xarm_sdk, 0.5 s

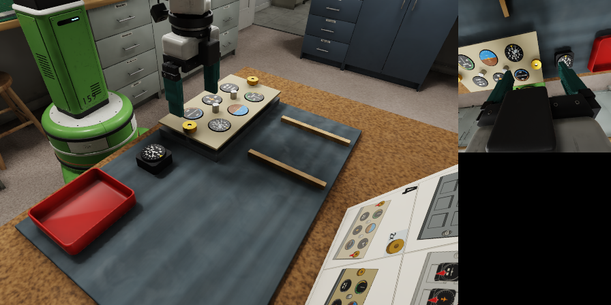R 748 -278 136, 0 0 -100, -7 -100 0, 94. Camera 1037 -670 421, -35 66 -66, 87 50 4
arm.set_servo_cartesian([747.8, -278.3, 136.1, -180.0, 0.0, -3.8])
arm.set_gripper_position(850)

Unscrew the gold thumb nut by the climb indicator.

arm.set_servo_cartesian([748.2, -278.5, 94.3, -180.0, -0.1, -3.8])
